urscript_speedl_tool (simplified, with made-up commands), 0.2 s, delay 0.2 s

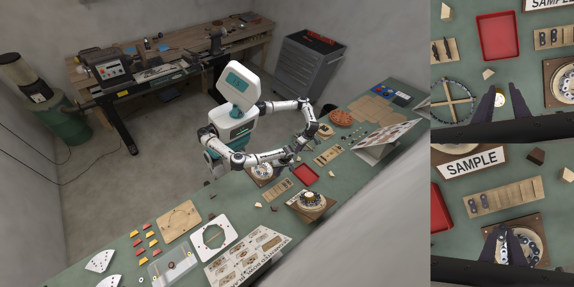R 413 1136 617, 0 100 0, -99 0 -16, 20. L 589 1088 772, -1 100 0, -84 -1 -55, 32. Base. Camera 2095, -1 79 61, 100 1 0

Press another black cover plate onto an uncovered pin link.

right: speedl(in_tool([-0.095, 0.044, 0.004, -0.02, -0.02, 0.57]), a=5)
right: rq_move(255)
left: speedl(in_tool([0.000, 0.000, 0.000, 0.00, 0.00, 0.00]), a=5)
left: rq_move(191)
set_base([0.000, 0.000, 0.00])
